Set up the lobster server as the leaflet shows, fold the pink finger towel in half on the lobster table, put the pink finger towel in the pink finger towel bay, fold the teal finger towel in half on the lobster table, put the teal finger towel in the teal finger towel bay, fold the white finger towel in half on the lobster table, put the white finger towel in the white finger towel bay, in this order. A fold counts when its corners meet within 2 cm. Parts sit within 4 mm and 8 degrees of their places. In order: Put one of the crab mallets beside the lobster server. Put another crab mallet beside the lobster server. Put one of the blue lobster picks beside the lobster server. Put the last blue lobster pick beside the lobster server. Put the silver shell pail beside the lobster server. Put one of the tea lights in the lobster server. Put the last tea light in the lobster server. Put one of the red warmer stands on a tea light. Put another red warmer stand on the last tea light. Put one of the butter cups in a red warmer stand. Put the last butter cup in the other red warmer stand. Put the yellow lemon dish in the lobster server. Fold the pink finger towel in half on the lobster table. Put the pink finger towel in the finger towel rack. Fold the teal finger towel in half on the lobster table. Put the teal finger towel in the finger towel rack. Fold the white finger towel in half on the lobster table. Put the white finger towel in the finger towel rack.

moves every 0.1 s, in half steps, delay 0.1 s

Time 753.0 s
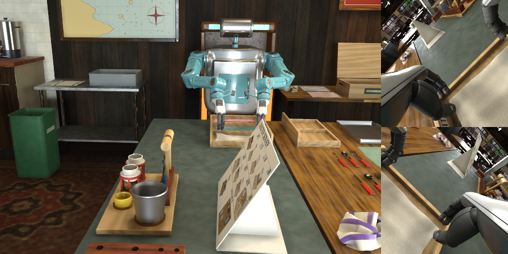C517 R539627681501600509499509400024t515527624i521567625m504566625e501580763 L588627678501600508511491599025t515473624i521433625m504433625e635579755

R500480500 L500480500
R500488500 L500490500
L500496500
hold
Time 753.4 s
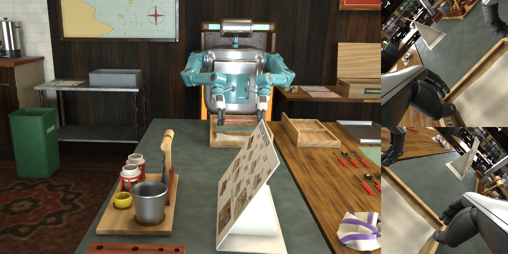C517 R539623681501600509499509400024t515527624i521567625m504566625e500579763 L588624678501600509511491599025t515473624i521433625m504433625e635578755

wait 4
R502500500
hold
hold
hold
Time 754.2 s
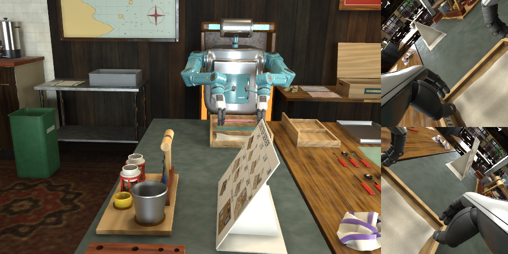C517 R540623681501600509499509400024t515527624i521567625m504566625e501579763 L588623678501600509511491599025t515473624i521433625m504433625e635578755

R498502508t500494500i500506500m500506500 L502498508t500506500i500494500m500494500
R497502518 L505498518
R496504528 L510500530
R494504534 L512500539
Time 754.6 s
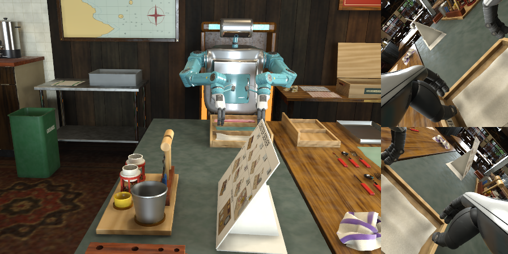C517 R539623684501600508499508400035t515522624i521572625m504572625e497580764 L589623681501600508511492599035t515478624i521428625m504428625e640579756

R492504544498500500500 L513498549500500500500
R491504553 L515496555
R489506557 L517496559498500500500
R489506557 L517496561e553508517
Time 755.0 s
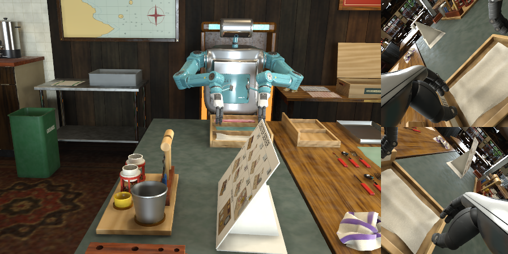C517 R537624695500600507499507400036t515522624i521573625m504572625e486585768 L592622692501600507511493599036t515479624i521428625m504428625e651583759

R489506557500500500500 L517498561e549504517
R489508557 L517498561
R489508557500500500500e459508522 L515500561500500500500
R489506555500500500500 L515498561
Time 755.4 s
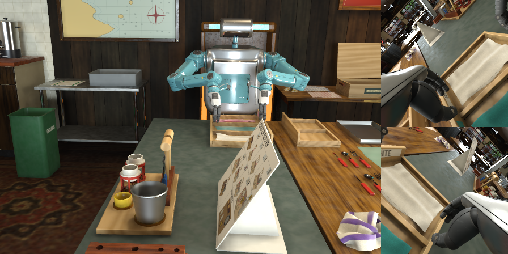C517 R535626707500600506499506400036t515522624i521573625m504572625e477588773 L595622706501600506511494599036t515479624i521428625m504428625e661585763

R491506555 L517496559
R491506555500500500500 L517496559500500500500
R489506555 L517496561
R489504555500500500500 L515496563
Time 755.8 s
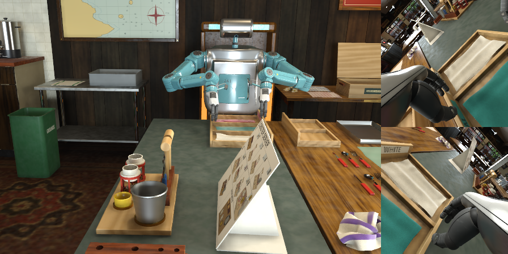C517 R533627719500600505499505400036t515522624i521573625m504572625e470590779 L599621718501600505511495599036t515479624i521428625m504428625e669586768

R489506557500500500500 L515496561500500500500e529496518
R489506555 L517498559
R493506550500500500500 L517498553
R494504544 L513498547500500500500
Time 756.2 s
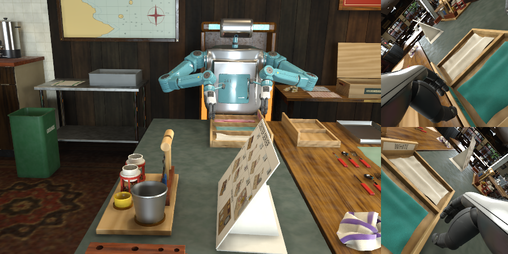C517 R531628730501600504499504400036t515522624i521573625m504572625e465592784 L603620731500600504511496599036t515479624i521428625m504428625e675586772

R494504536500500500500 L510498540
R494504528 L508498534
R495504522 L507500524
R497502516 L505500518
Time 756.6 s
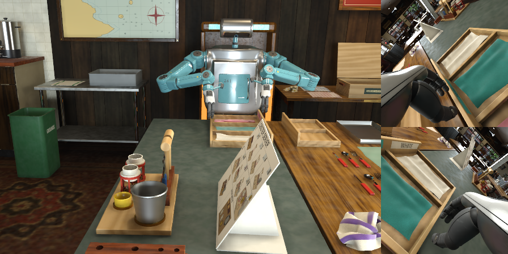C517 R529629737501600504499504400036t515522624i521573625m504572625e462593787 L605620738500600504511496599036t515479624i521428625m504428625e678586775

hold
R500500502
hold
hold
hold
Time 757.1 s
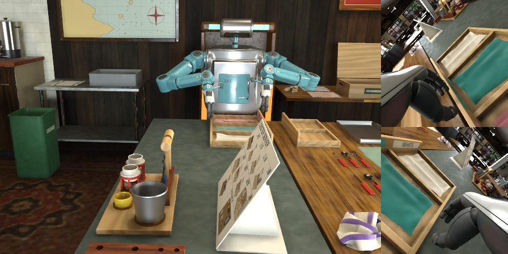C517 R529629738501600504499504400036t515522624i521573625m504572625e462593788 L605620739500600504511496599036t515479624i521428625m504428625e678586775

R502500492498500500500e500494496
R503502484
R503502476496500500500
R504502468496500500500
R506502458494500500500
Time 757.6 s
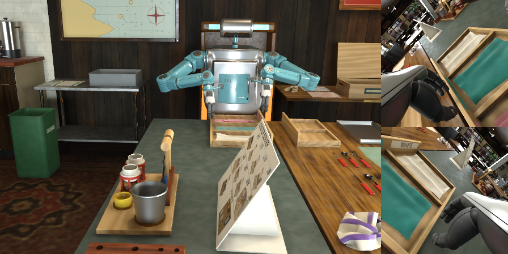C517 R530629734500600502499502400036t515522624i521573625m504572625e463592786 L605620739500600504511496599036t515479624i521428625m504428625e678586775

R507500452492500500500
R509500449492500500500
R509502447492500500500
R509504447492500498500
